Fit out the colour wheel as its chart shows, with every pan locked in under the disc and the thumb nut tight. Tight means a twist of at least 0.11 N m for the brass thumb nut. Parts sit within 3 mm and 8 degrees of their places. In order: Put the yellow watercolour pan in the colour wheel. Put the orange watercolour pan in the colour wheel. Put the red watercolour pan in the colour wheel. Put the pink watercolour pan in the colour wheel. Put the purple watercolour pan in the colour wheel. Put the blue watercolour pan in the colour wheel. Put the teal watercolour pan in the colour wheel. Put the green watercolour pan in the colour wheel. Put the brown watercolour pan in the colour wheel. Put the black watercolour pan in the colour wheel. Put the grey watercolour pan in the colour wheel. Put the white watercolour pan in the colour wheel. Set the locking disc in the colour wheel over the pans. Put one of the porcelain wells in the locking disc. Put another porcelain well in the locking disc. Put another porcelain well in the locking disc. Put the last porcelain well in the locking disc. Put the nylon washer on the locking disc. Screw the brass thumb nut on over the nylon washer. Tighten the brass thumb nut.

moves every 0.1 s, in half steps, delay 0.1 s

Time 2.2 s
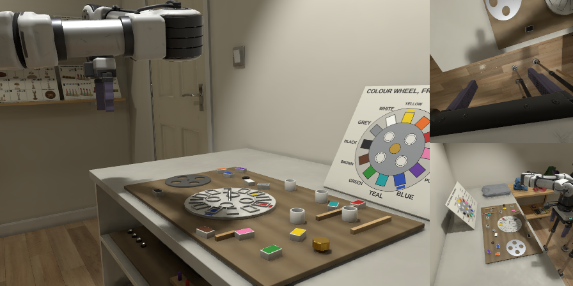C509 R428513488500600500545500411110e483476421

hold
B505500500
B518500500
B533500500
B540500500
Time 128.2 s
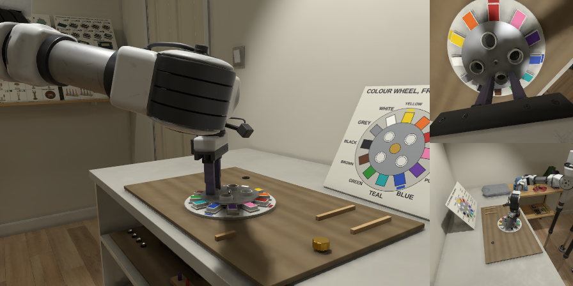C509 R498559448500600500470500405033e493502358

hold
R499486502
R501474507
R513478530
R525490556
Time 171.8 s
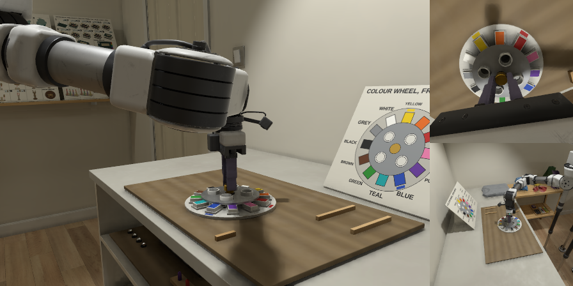C509 R507557446500600500514500401025e493502357

R500500500500576500500
R500500500500576500500e496516500
R500500500500578500500
R500500500500578500500
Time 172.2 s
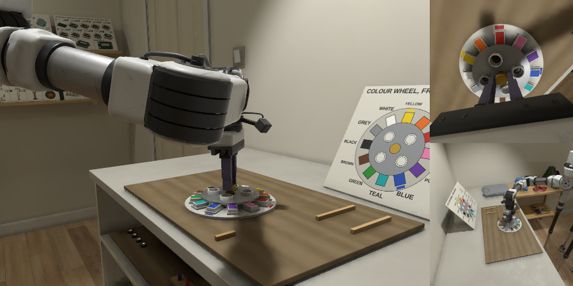C509 R507557446500600500462500407025e492505358

R500500500500576500500e495520502
R500500500500568500500
R500500500500562500500
R500500500500552500500
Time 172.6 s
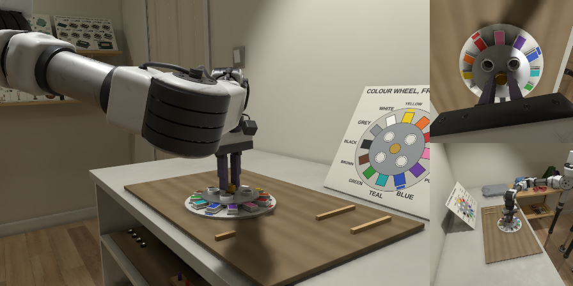C509 R507557446500600500422500438025e491509358

R500500500500544500500e497510501
R500500500500534500500
R500500500500528500500
hold
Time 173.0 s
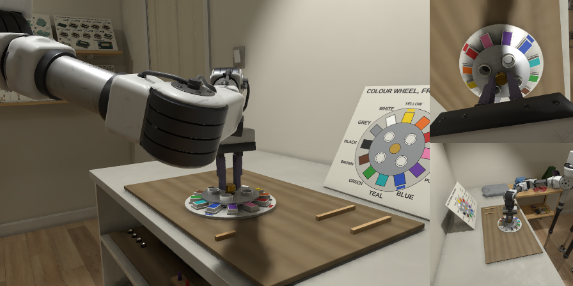C509 R507557446500600500406500465025e490511359

hold
R500500500501502498500
hold
hold
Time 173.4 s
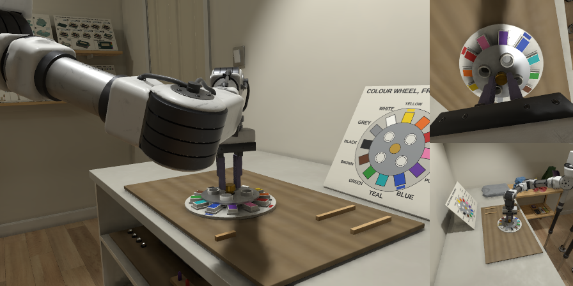C509 R507557446500600500404500471025e490512359

R500500500500500500500
R500500500500500500514
R500500500500500500509
hold
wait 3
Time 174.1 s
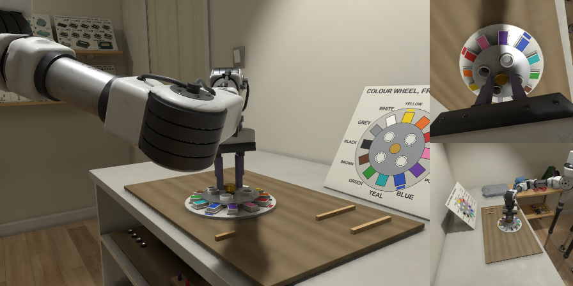C509 R507557446500600500404500472034e490512359

R500500500500492500500
R500500500500476500500
R500500500500462500500
R500500500500458500500e505482498
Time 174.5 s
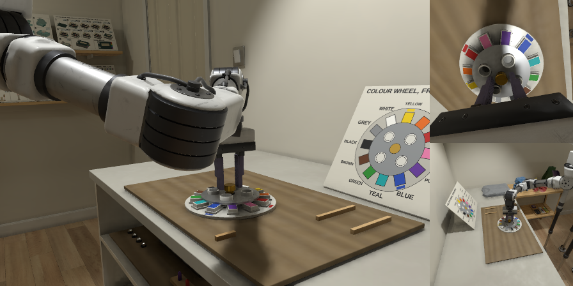C509 R507557446500600500407500462034e490512359

R500500500500466500500
R502500501500482500500
hold
R500500500
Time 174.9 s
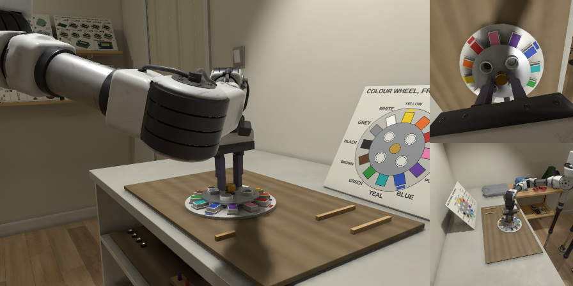C509 R507557446500600500416500445034e491509358

R500498500500500500466
hold
R500500500
hold
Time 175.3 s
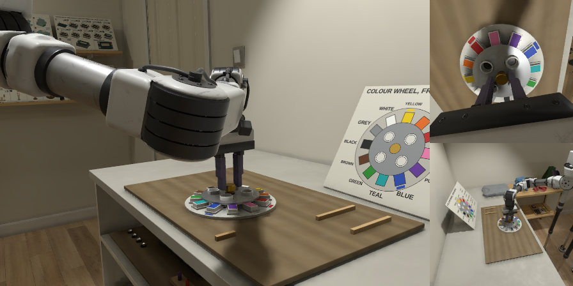C509 R507557446500600500417500445026e491509358

hold
hold
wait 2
R500500500500522500500
R500500500500542500500
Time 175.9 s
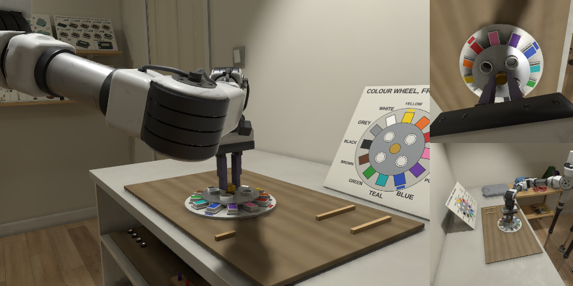C509 R507557446500600500416500445025e491509358

R500502500500548500500
R500502500500542500500e497508501
R500502500500530500500
R500500500500516500500
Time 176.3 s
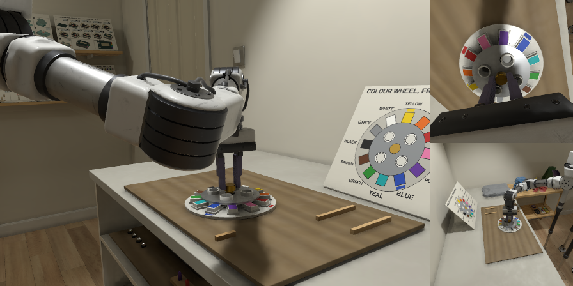C509 R507557446500600500404500473025e490512359

R500500500500510500500
R500500500500508500500
R500500500500508500500
R500500500500506500500
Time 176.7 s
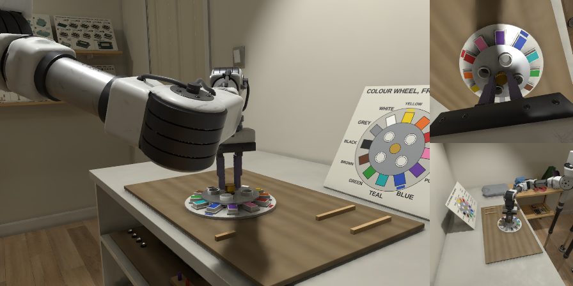C509 R507557446500600500402500479025e490512359

hold
hold
R500500500500502500514
R500500500500502500509
hold
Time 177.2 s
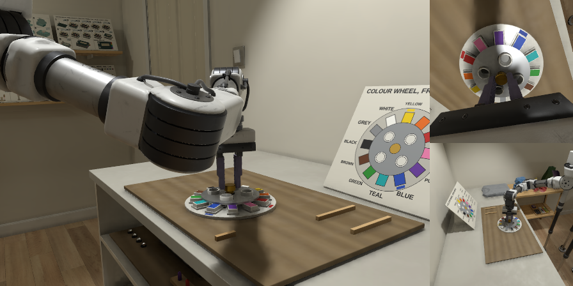C509 R507557446500600500402500481025e490513359

hold
R500500500500496500500
R500500500500478500500
R500500500500454500500
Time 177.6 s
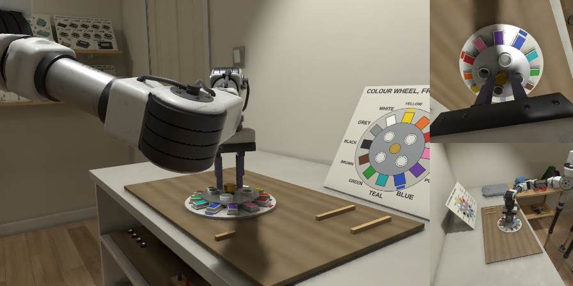C509 R507557446500600500402500481034e490513359

R500500500500428500500e507478494
R500500500500408500500
R500500500500398500500e509468495
R500500500500394500500
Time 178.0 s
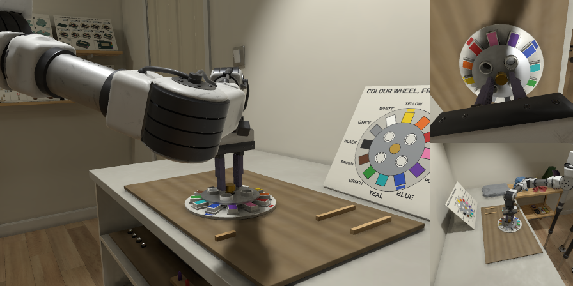C509 R507557446500600500420500441034e491509358

R500500500500394500500
R500500500500398500500e506474496
R500500500500414500500
R500500500500434500466
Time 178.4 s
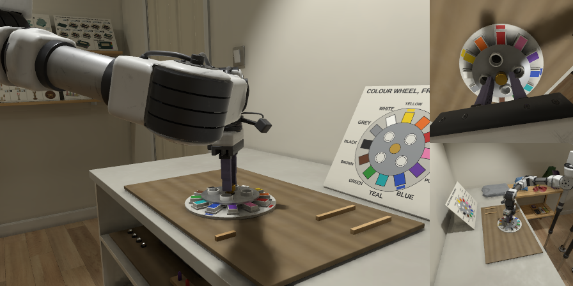C509 R507557446500600500479500402034e492504358

R500500500500462500500
hold
hold
hold
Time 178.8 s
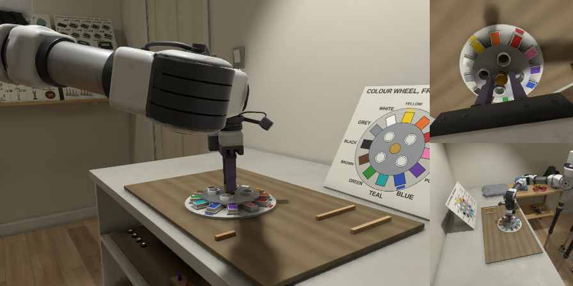C509 R507557446500600500510500401034e492502357

hold
hold
hold
hold
hold
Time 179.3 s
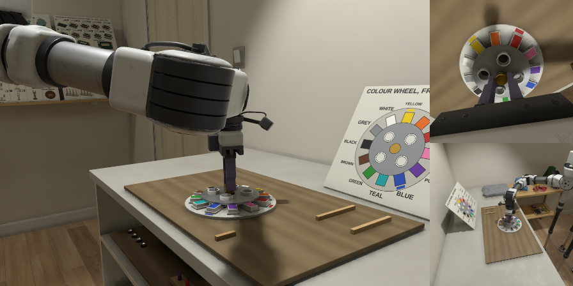C509 R507557446500600500510500400025e492502357

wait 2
R500500500500530500500
R500500500500560500500e497510501
R500500500500578500500
R500500500500576500500
